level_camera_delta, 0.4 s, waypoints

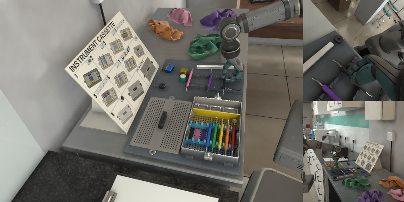R 236 607 782, -44 89 14, 85 46 -25, 5, tips 12 31 104, 17 48 106, 3 49 105. Base. Camera 642, -7 67 74, 99 11 0

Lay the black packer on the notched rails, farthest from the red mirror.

R481461471500500502495t501511496i500492497m500498499 B500500500
